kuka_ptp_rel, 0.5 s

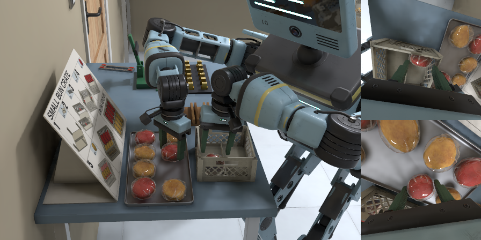R joints 145 40 -108 108 -76 81 61, 499 -185 27, 0 0 -100, 4 -100 0, 66. L joints 135 9 -84 97 -83 92 -41, 457 -47 88, 8 -7 -99, 76 -64 11, 58. Torso joints 303. Base. Camera 1172 625 756, -57 -65 -51, -76 65 1

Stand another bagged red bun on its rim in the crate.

R: PTP_REL {A1 0.78, A2 0.01, A3 0.50, A4 -0.22, A5 0.87, A6 0.83, A7 -0.21}
R: GRIP(61.2)
L: PTP_REL {A1 3.91, A2 9.04, A3 4.06, A4 8.08, A5 9.77, A6 -1.54, A7 34.90}
L: GRIP(69.3)
